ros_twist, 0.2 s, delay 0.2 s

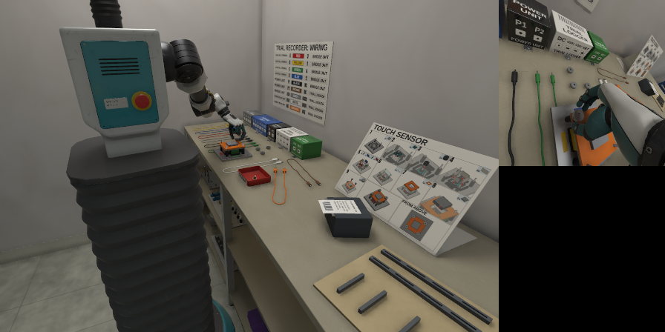R 453 -567 79, 0 0 -100, -72 -70 0, 32, tips 15 24 125, 24 71 126, 6 70 125, -10 40 66, -21 39 59. Base. Camera -815 46 534, 80 -44 -41, -48 -88 -1

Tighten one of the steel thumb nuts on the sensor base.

twist: {linear: {x: -0.001, y: -0.001, z: 0.003}, angular: {x: 0.01, y: 0.00, z: 0.85}}
gripper: {position: 0.032}
thumb: {thumb_x: 0.000, thumb_y: 0.000, thumb_z: 0.000}
index: {index_x: 0.000, index_y: 0.000, index_z: 0.000}
middle: {middle_x: 0.000, middle_y: 0.000, middle_z: 0.000}
ring: {ring_x: 0.000, ring_y: 0.000, ring_z: 0.000}
little: {little_x: 0.000, little_y: 0.000, little_z: 0.000}
cmd_vel: {linear: {x: 0.000, y: 0.000}, angular: {z: 0.00}}
